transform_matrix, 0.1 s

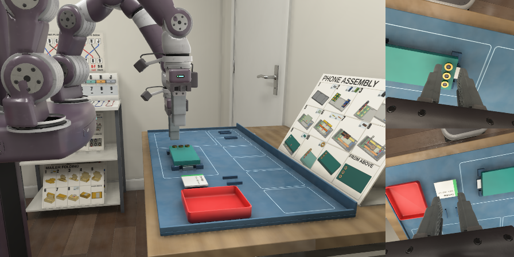R 376 -179 174, 0 0 -100, 1 100 0, 28. L 392 57 76, 0 1 -100, 0 100 1, 28. Base. Camera 274 -927 324, 18 96 -22, 98 -18 -1
right matrix: -1.000 0.008 0.003 0.376 0.008 1.000 0.000 -0.179 -0.003 0.000 -1.000 0.174; gripper: 0.028
left matrix: -1.000 0.002 0.000 0.392 0.002 1.000 0.007 0.057 0.000 0.007 -1.000 0.076; gripper: 0.028
base: 0.000 0.000 0.000

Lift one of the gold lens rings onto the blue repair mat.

right matrix: -1.000 0.008 0.003 0.376 0.008 1.000 0.000 -0.179 -0.003 0.000 -1.000 0.173
left matrix: -1.000 0.003 -0.001 0.393 0.003 1.000 0.008 0.056 0.001 0.008 -1.000 0.073; gripper: 0.031
